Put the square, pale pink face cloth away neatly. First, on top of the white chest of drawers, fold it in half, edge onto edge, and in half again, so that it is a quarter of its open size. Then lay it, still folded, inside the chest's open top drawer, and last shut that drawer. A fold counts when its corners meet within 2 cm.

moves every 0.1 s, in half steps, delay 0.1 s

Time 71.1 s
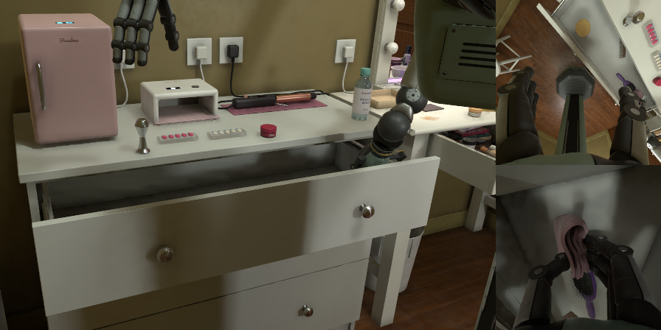C524 R580646556482591537540541418006t500488645i523515647m500512645r477515647e624513560 L461541465501600499533500594126t500576645i523426647m500426647r477426647e490449397

R507516483485500494500
R508516486487500493500
R505510489492500494500
hold
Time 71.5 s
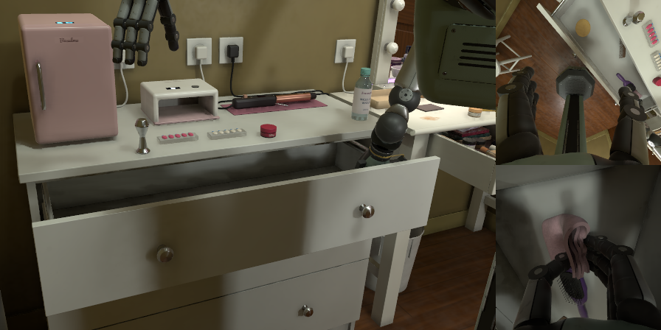C524 R582649553486595529541532415006t500488645i523515647m500512646r477515647e624514560 L461541465501600499533500594126t500576645i523426647m500426647r477426647e490449397

hold
Rt500496499i500498499m500501501r500498499 L515518496509492501500t500498500i500502500m500502500r500502500
Rt500492499i500502499m500506501r500502499 L531538495516486502500t500495500i500505500m500505500r500505500
Rt500488499i500506499m500510501r500506500 L535544493519484501500t500492500i500508500m500508500r500508500
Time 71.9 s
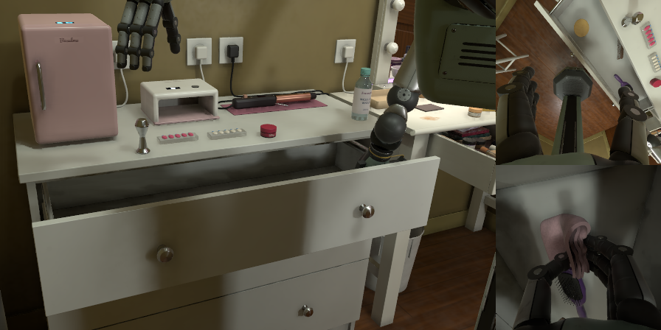C524 R582649553486595528541532415010t500486645i523514647m500513646r477514646e624514560 L464544465500600503530497595126t500574645i523427647m500427647r477427647e488449394

R501496496t500485499i500510500m500514500r500509500 L536544494520482500500t500490500i500510500m500510500r500510500
R502498497498500499500i500510501r500510501 L537544497520482500500t500490500i500510500m500510500r500510500
R504498498t500494500m500506500r500507500 L537544497520482502500t500491500i500511500m500511500r500511500
R502498497m500501500 L535544496520484502500t500493500i500511500m500511500r500511500
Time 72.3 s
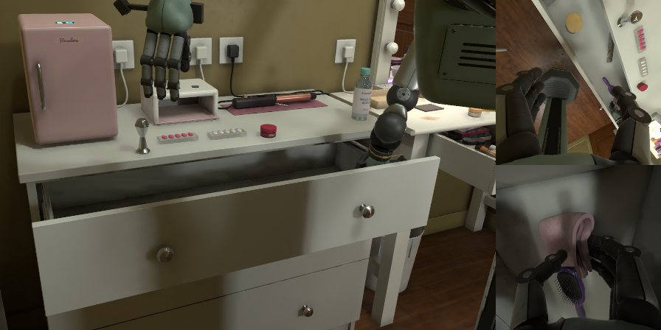C524 R582649553487595528542531414037t500472644i523524647m500526647r477524647e624514560 L471554465498598518517483597106t500563645i523440647m500440647r477440647e481456382

R501494496497500500500t500501501i500501500 L535544496520484500500t500494500i500511500m500511500r500511500
R500474497490500497500 L535544496520482500500t500494500i500511500m500511500r500511500
R498450499483502493500 L535544496519482501500t500493500i500511500m500511500r500511500
R497438500483502490500 L536544494519484501500t500492499i500511500m500511500r500511500e487532483
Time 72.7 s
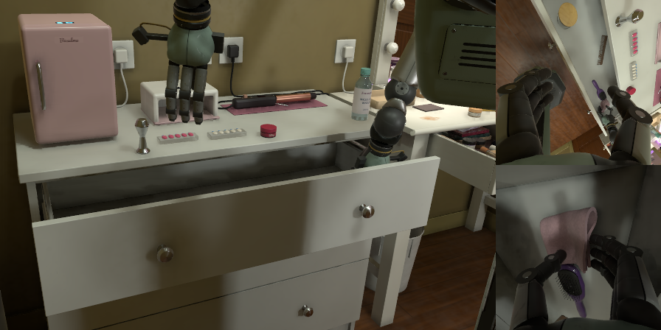C524 R582644552489597521542524412037t500472645i523526647m500526647r477526647e623507562 L480565465493594533503467594083t500556646i523454647m500454647r477454647e475467373

R497432500481500489500 L533546495519484501500t500491499i500512500m500512500r500512500e488534486
R493414500481500492500 L536546494520482502500t500490500i500512500m500512500r500512500e485548487
R488400496485500494500 L536544494520482502500t500490500i500512500m500512500r500512500e485552489
R482394494487500493500 L535544496519484501500t500490500i500512500m500512500r500512500
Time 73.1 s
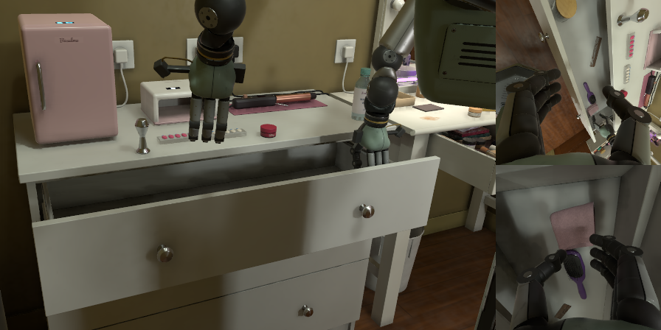C524 R580626552495600508543510410036t500472645i523526647m500526647r477526646e620489563 L487575465487588545491454588060t500546645i523468647m500468647r477468647e472476370

R477390494489500495500 L535544496519484501500t500490500i500512500m500512500r500512500
R474390499491500496500 L535544496519484501500t500489500i500512500m500512500r500512500
R469392502492500497500 L537546497520484502500t500489500i500506500m500506500r500506500
R464400509494500498500 L537546497520484502500t500488500i500506500m500506500r500506500
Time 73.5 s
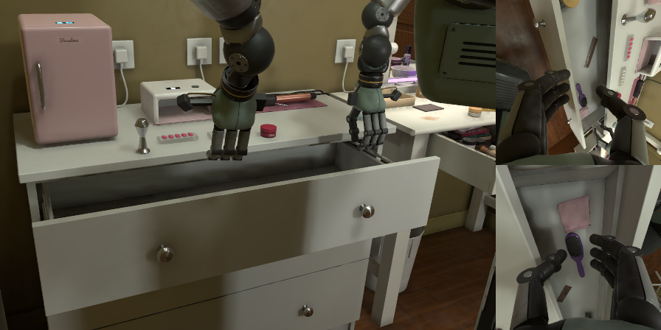C524 R575602551499600502543502410036t500472645i523526647m500526647r477526646e620470559 L494585465480581555481442579035t500534645i523481647m500481647r477481647e470489370

R461408514 L535546496519484501500t500488500i500504500m500504500r500504500e495572496
R465426512498500499500 L531546498519486501500t500487500e503574492
R474448509 L528550498518488503500t500496499i500502499m500502499r500502499
R486472505 L521552498516488502500t500492497i500505498m500505498r500505498e511588478
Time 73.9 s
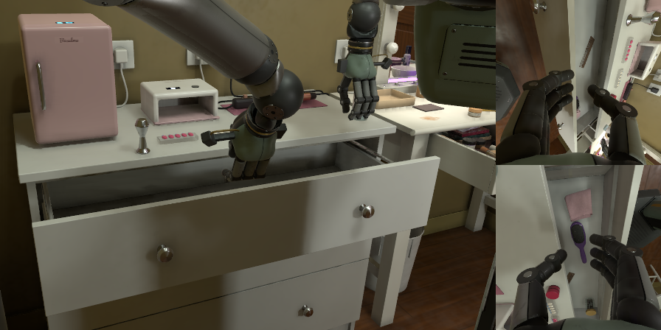C524 R568586554500600500543500410036t500472645i523526647m500526647r477526646e620460555 L501596465472573563473431568019t500522645i523485647m500485647r477485647e470506368

L516552499515492503500t500498500i500501500m500501500r500501500e516588477
L510554500512494504500t500496500e519582487
L504554501512496504500t500497501i500498501m500498501r500498501e522576494
L502556504512500504500t500496499i500502499m500502499r500502499e525572496
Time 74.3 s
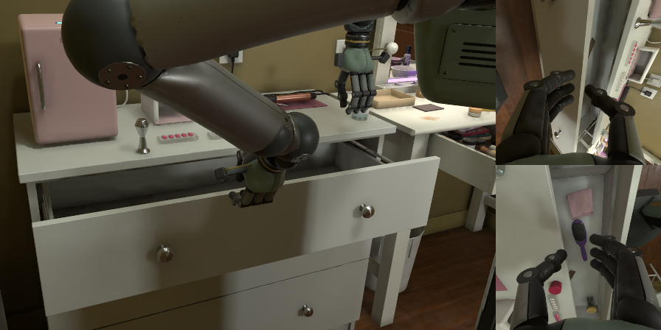C524 R567585554500600500543500410036t500472645i523526647m500526647r477526646e620460555 L503608465468567567471425560014t500518645i523486647m500486647r477486647e474524365

L499554504511500505500t500489496i500506498m500506498r500506498e526568494
L498552503508500506500t500499500i500499500m500499500r500499500e530566492
L498552503508502506500e533564489
L499550504509502504500t500504502e534558487
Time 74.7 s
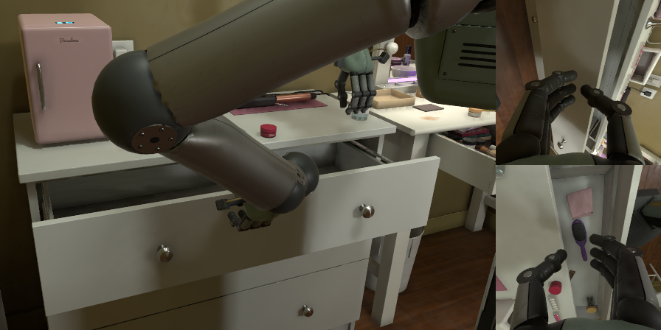C524 R567585554500600500543500410036t500472645i523526647m500526647r477526646e620460555 L503620467466561571474421555009t500514644i523487646m500487646r477487646e480539363

L500546503508500503500e534554487
L500526500e521530491
hold
hold
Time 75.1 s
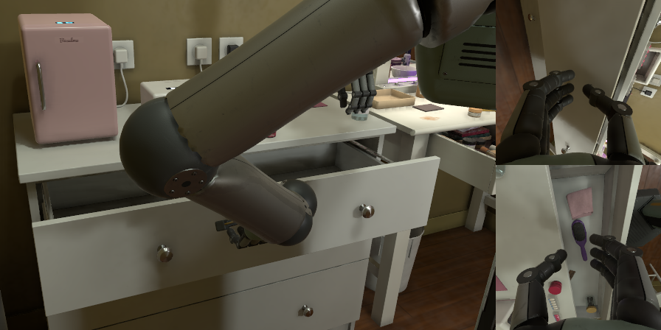C524 R567585554500600500543500410036t500472645i523526647m500526647r477526646e620460555 L503626467465558573475419553013t500516645i523486646m500486646r477486646e485546361

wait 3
L501498496
hold
hold
L501498498
